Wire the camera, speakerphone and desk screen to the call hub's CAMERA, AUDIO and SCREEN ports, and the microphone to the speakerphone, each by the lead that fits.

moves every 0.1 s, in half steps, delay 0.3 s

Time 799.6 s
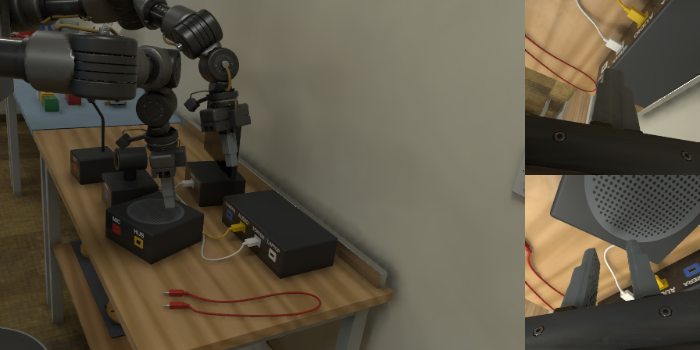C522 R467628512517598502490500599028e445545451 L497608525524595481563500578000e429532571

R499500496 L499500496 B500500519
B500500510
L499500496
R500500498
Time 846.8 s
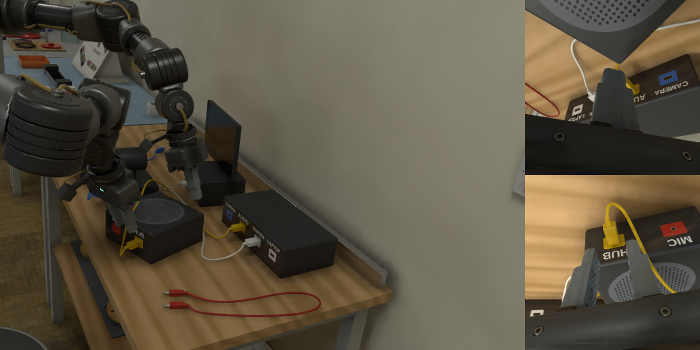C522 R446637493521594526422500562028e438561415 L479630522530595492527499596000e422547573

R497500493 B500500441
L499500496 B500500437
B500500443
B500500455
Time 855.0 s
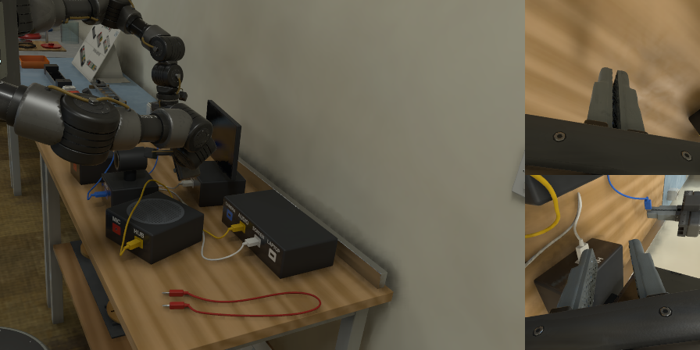C522 R460627566471550582464415539033e433576467 L446644642510599490577486438003e390549677

L535480372482510478500e539504477
L533480372482510480500e544510472
L537478377483508482500e552510465
R500498500 L537476385485506483500e552508461
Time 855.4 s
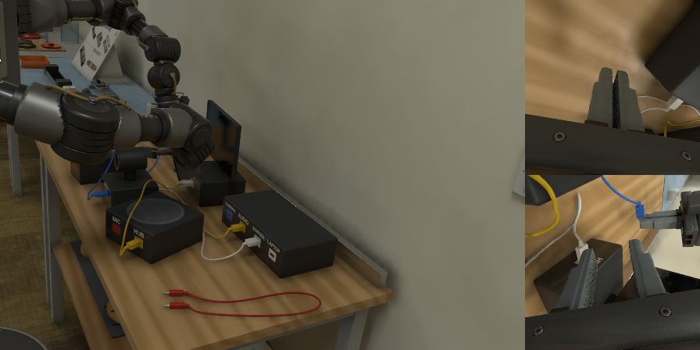C522 R460627566471550582464415539033e433576467 L452639616523594476569466436003e396549674

L531478404489506486500
L521482425494504491500
L512490449495502495500
L506496469
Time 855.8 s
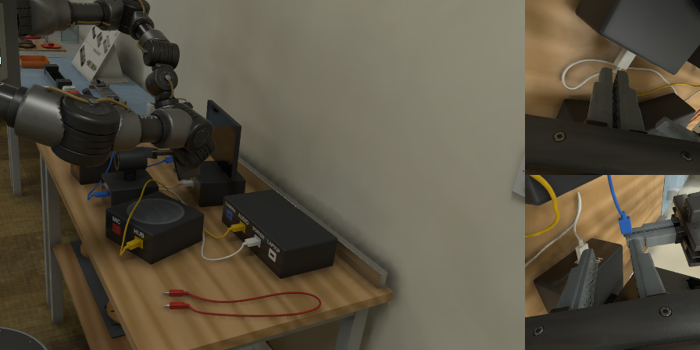C522 R460627566471550582464415539033e434577466 L460635590533587464560451437003e407551667

L503500486
L501500496500500498500
hold
hold
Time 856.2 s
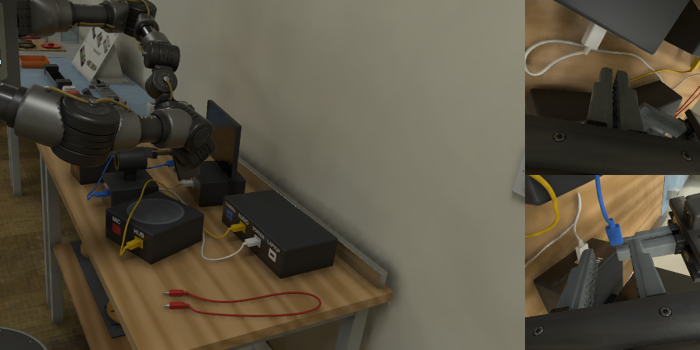C522 R460627566471550582464415539033e434577466 L462633581535585461557447437003e413552661

R497502504
R496506509
R494510519498500500500
R491512527496500497500
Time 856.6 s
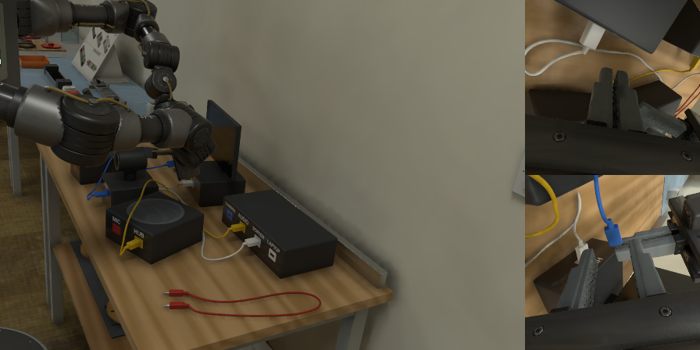C522 R460627566471550582464415539033e434577466 L462633581536585461557447437003e414552661

R489516533
R487518534498500498500
R490518529
R491514523
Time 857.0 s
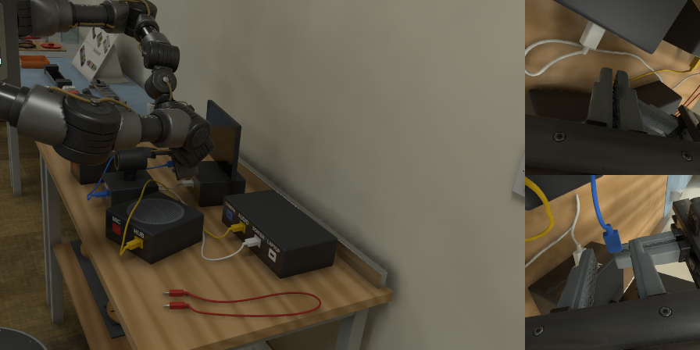C522 R458629571472551581463416540033e433577470 L462633581536585461557447437003e414552661

R495512515
R496508509
R497504504
hold
